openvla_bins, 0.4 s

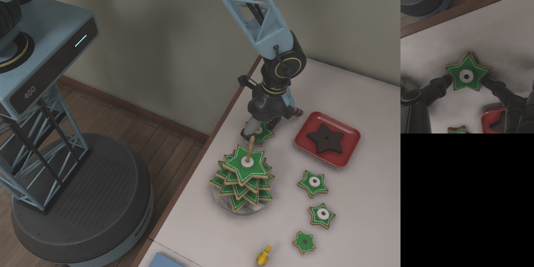R 175 -5 907, 0 58 81, 74 -55 39, 61, tips 0 -43 176, 30 125 156, 0 41 178, -30 124 158. Camera 759, 0 -58 -81

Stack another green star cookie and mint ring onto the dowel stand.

129 128 128 127 127 129 67 128 129 128 128 128 128 128 127 129 128 128 128
